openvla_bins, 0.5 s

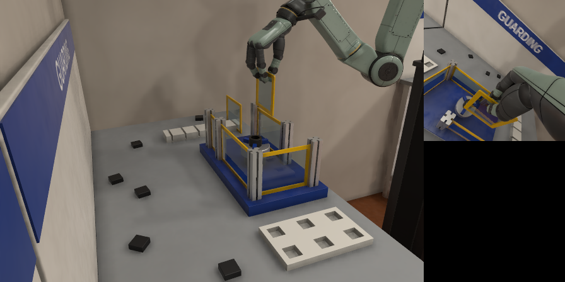R 161 -194 994, 2 91 41, -93 16 -32, 0, tips 20 44 149, 28 63 150, 5 63 149, -16 61 145. Base. Camera 532, -4 -91 -41

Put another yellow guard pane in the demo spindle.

171 155 66 127 127 127 0 128 128 128 128 128 128 128 128 128 128 128 128 128 128 128
